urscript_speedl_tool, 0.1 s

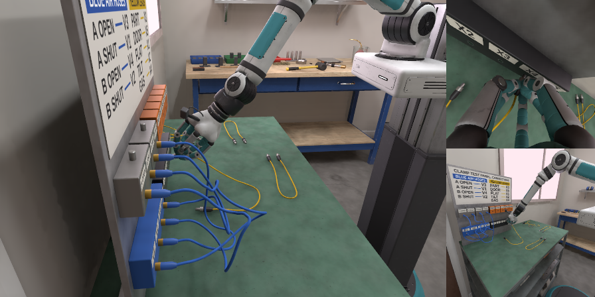R -121 386 750, -67 74 -4, 17 21 96, 7, tips 0 -10 145, 8 -3 144, 4 7 144, -5 15 147, -12 -8 146. Base. Camera 520, 0 45 90, 100 -1 0

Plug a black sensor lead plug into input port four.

speedl(in_tool([0.017, 0.000, 0.002, 0.02, 0.19, -0.02]), a=5)
rq_move(255)
set_thumb([0.000, -0.039, 0.030])
set_index([0.048, -0.009, 0.038])
set_middle([0.028, 0.049, 0.038])
set_ring([-0.040, 0.049, 0.039])
set_little([-0.059, -0.020, 0.039])
set_base([0.000, 0.000, 0.00])
